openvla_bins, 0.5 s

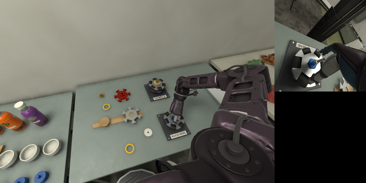R 215 142 673, -8 63 78, -26 74 -62, 79, tips 13 -6 104, 20 85 106, 5 86 105, -8 34 52, -19 33 47. Base. Head -31 50. Camera 690, 0 -64 -77

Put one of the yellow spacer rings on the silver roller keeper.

88 114 127 128 161 164 192 128 134 128 128 122 128 128 119 128 128 127 130 129 128 131 128 128 128 128 128
